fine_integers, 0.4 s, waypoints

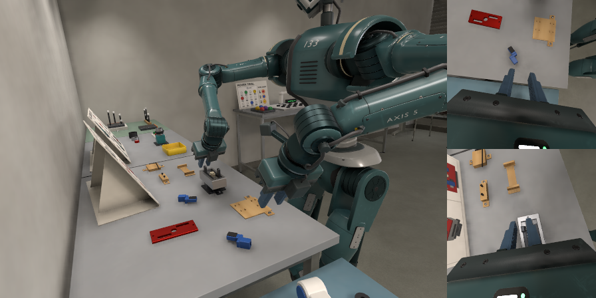R 434 -136 95, 12 -64 -76, -98 -19 1, 20. L 373 319 153, 12 -55 -82, -99 -12 -7, 29. Base. Camera 584 782 421, -23 -93 -28, -96 26 -7
43374,-13648,9538,20051,-16480,7292,2004,37296,31857,15315,20104,-18156,6868,2949,0,0,0

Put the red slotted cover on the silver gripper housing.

45252,-15492,11296,23391,-11522,5027,2004,39549,29409,13950,15327,-25238,8732,7249,1,-1,0
